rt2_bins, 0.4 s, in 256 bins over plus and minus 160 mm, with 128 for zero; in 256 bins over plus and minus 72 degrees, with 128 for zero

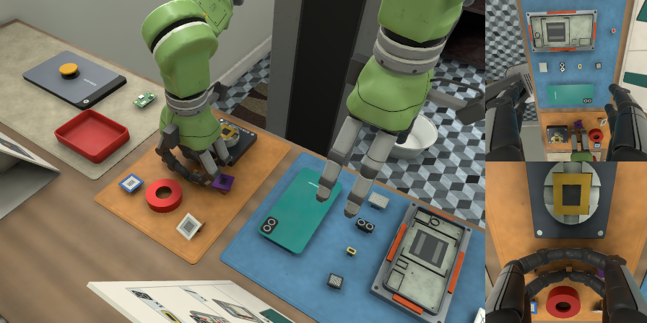R 417 -107 -3, 0 0 -100, 17 99 0, 0, tips 18 -7 130, 18 5 130, -18 11 130, -18 -10 130. L 429 151 143, 0 0 -100, 97 -26 0, 126, tips 18 74 147, 18 -74 147, -18 -74 147, -18 74 147. Camera 791 128 497, -63 -25 -74, -38 93 1

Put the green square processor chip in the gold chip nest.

0 128 128 133 128 128 128 255 128 128 128 128 128 128 128 128 128 128 128 128 128 128 128 128 128 128 0 128 128 128 128 128 128 128 128 128 128 128 128
